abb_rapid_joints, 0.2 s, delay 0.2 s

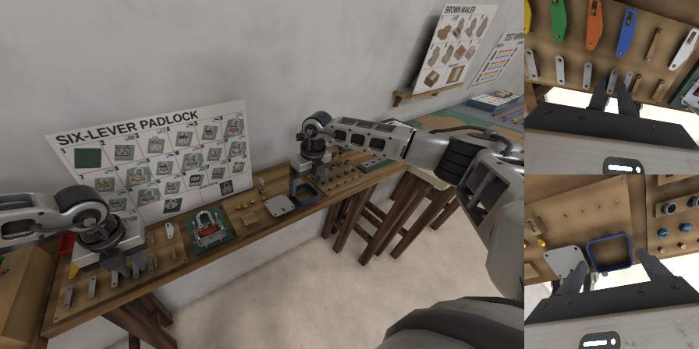R joints 66 58 -74 86 -102 85 -157, 476 -355 55, 0 0 -100, 6 -100 0, 91. L joints 96 32 -121 99 -89 62 -111, 436 144 29, 0 0 -100, 6 -100 0, 21. Torso joints 404. Base. Camera 117 -36 487, 70 -32 -64, -42 -91 0
T_ROB_R: MoveAbsJ [66.4,58.4,-74.1,86.2,-102.1,84.7,-156.7], vmax, fine, tool0;
T_ROB_R: g_MoveTo 91.2;
T_ROB_L: MoveAbsJ [96.0,31.8,-121.2,98.8,-89.3,61.8,-111.1], vmax, fine, tool0;
T_ROB_L: g_MoveTo 21.4;
Set_torso [404.0];
Set_base [0.0,0.0,0.0];

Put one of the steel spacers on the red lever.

T_ROB_L: MoveAbsJ [95.8,31.8,-121.2,98.7,-89.4,61.6,-111.0], vmax, fine, tool0;
T_ROB_L: g_MoveTo 9.4;
